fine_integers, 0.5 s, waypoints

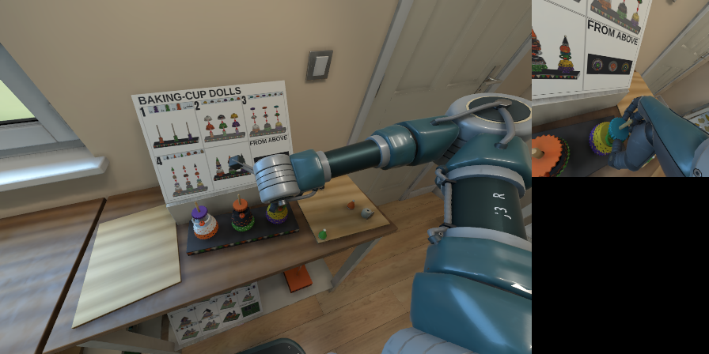R 444 -144 873, 7 8 -99, 71 -70 0, 22, tips 16 21 106, 17 72 108, 6 44 68, -10 41 60, -21 40 54. Base. Head -14 43. Camera 133 -24 1281, 71 -18 -68, -25 -97 0
44356,-14403,87261,-28559,-11969,-1497,2166,1650,2121,10635,1664,7182,10758,634,4392,6758,-965,4146,5982,-2120,4025,5449,0,0,0,-2508,7519

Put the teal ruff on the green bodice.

44351,-14399,87152,-28554,-11964,-1474,2884,1561,1614,10737,1557,7737,10759,636,4394,6719,-971,4143,5928,-2143,4022,5478,3,-20,0,-2506,7519
